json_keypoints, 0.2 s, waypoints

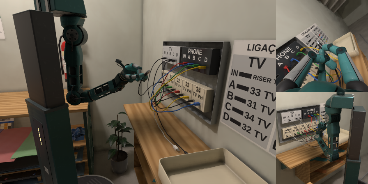R 174 -383 347, -29 -95 11, -28 -2 -96, 15, tips 0 29 105, 8 4 151, -9 5 151. Base. Camera -421 -826 493, 75 60 -30, 63 -78 1
{"arm": {"points": [208.7, -268.7, 333.8, 179.3, -382.4, 363.8, 169.3, -383.3, 329.8], "thumb": [0.0, 29.3, 104.8], "index": [7.5, 4.3, 150.7], "middle": [-8.7, 5.0, 150.6]}, "base": [0.0, 0.0, 0.000]}

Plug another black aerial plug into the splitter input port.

{"arm": {"points": [233.6, -254.1, 365.5, 211.8, -365.8, 404.8, 204.6, -369.2, 385.7], "thumb": [0.0, 29.3, 105.1], "index": [-3.8, -2.0, 143.5], "middle": [2.5, -1.8, 143.9]}}
